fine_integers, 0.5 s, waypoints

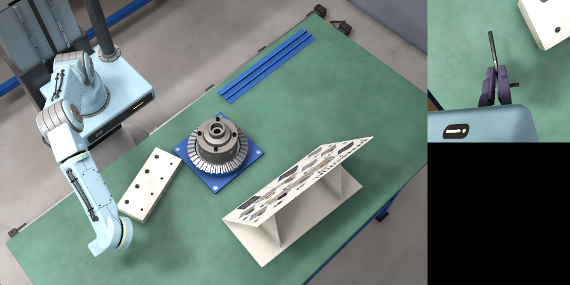R 598 -234 80, -35 2 -94, 7 100 0, 6. Base. Camera 1176 -290 1453, -39 30 -87, 66 75 -4
59844,-23379,7962,-930,-27795,-162,605,0,0,0

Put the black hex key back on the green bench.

59992,-24280,5671,-698,-26524,-141,26,0,3,0
